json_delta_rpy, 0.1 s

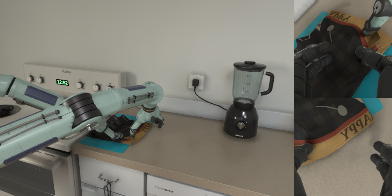R 849 -460 43, 45 26 -85, 76 -61 22, 129, tips 0 -76 176, 15 75 178, -15 75 178. L 787 -330 41, 73 -35 -60, -62 -71 -34, 51, tips 0 38 177, 15 -35 178, -15 -36 178. Camera -138 -862 569, 88 35 -32, 38 -93 1

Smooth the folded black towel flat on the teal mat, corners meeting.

{"left": {"position": {"x": 1.3, "y": 9.0, "z": -0.4}, "grip": 0.32}}
